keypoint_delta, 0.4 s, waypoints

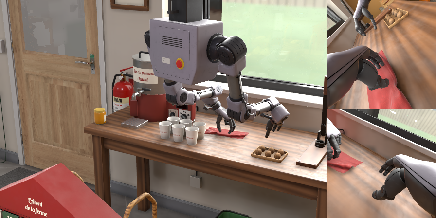R 559 984 2517, -21 94 28, 31 -20 93, 58, tips 15 10 125, 24 83 125, 5 83 125, -14 83 121, -36 84 109. L 342 1021 2636, 2 100 1, -92 1 39, 40, tips 15 -19 124, 23 -74 125, 5 -74 125, -11 -40 66, -27 -38 60. Base. Camera 1850, 0 32 95, 100 1 0

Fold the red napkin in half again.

R500501501500499497499501498t500500500i500500500m500500500r500500500l499501500 L500514500497500504505500500t500500500i500499500m500500500r500500500l500500500 B500500500
